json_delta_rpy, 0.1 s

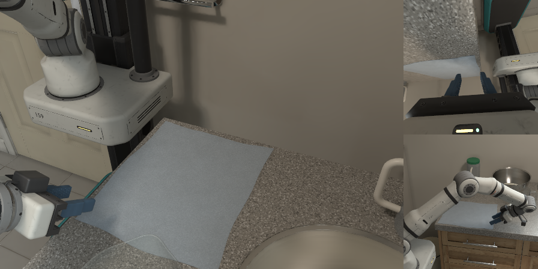R 453 354 58, -79 10 -61, -13 -99 0, 45. Camera 727 708 490, -72 -33 -61, -41 91 -1

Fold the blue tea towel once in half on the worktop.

{"arm": {"position": {"x": -1.7, "y": 1.2, "z": -10.6}, "grip": 0.31}}
